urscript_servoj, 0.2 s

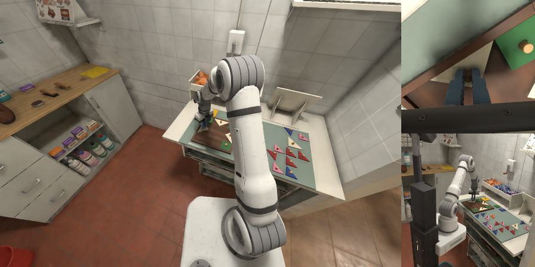R joints -19 38 97 0 45 -25, 593 180 38, 0 0 -100, 68 -73 0, 10. Torso joints 455. Base. Camera 1 156 662, 64 5 -76, 8 -100 0
servoj([-0.3246, 0.6609, 1.7012, 0.0030, 0.7810, -0.4316])
rq_move(231)
set_torso([0.455])
set_base([0.000, 0.000, 0.0000])

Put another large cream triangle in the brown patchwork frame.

servoj([-0.3245, 0.6621, 1.6999, 0.0030, 0.7814, -0.4316])
rq_move(203)
set_base([0.000, 0.000, -0.0005])
